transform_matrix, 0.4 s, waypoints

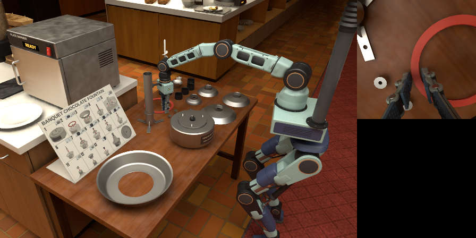R 705 -82 23, 0 0 -100, 77 -64 0, 23. Base. Camera 151 1313 923, 27 -80 -54, -95 -33 1
matrix: 0.642 0.767 0.003 0.705 0.767 -0.642 -0.002 -0.082 0.000 0.003 -1.000 0.023; gripper: 0.023
base: 0.000 0.000 0.000

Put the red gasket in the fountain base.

matrix: 0.642 0.767 0.003 0.705 0.767 -0.642 -0.001 -0.082 0.001 0.003 -1.000 0.021
